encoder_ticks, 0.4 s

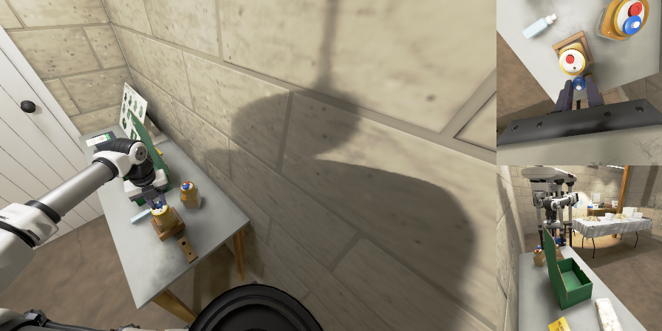R joints -97 100 94 106 81 84 137, 588 345 179, -1 0 -100, 58 -81 0, 24. Torso joints 679. Base. Camera 253 8 696, 73 7 -68, 9 -100 0
940,3184,3121,3249,2974,2999,3608,24,679,0,0,2048

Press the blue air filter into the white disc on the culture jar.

953,3181,3124,3218,2978,2999,3626,19,679,0,0,2048
